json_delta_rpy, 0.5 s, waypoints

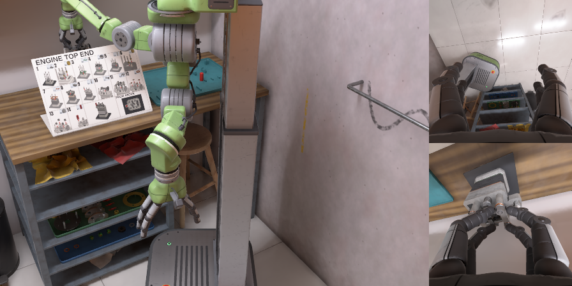R 550 -531 1031, 10 -30 -95, 96 28 1, 20, tips 18 -18 147, 18 18 146, -18 18 146, -18 -17 146. L 96 468 924, 0 0 -100, 93 37 0, 126, tips 18 74 147, 18 -74 147, -18 -74 147, -18 74 147. Base. Camera 22 1412 1782, -4 -84 -54, -100 3 2

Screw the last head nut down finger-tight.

{"right": {"position": {"x": 10.1, "y": 12.1, "z": 0.7}, "rotation": {"roll": -4.3, "pitch": -1.1, "yaw": 64.8}, "grip": 0.16, "thumb": {"thumb_x": 0.0, "thumb_y": -0.2, "thumb_z": -0.2}, "index": {"index_x": 0.0, "index_y": 0.0, "index_z": 0.2}, "middle": {"middle_x": 0.0, "middle_y": -1.7, "middle_z": -0.5}, "ring": {"ring_x": 0.0, "ring_y": -0.1, "ring_z": 0.0}}, "left": {"position": {"x": 0.1, "y": -0.2, "z": 0.1}}, "base": {"forward": -0.3, "left": -0.1, "turn_left": -0.1}}
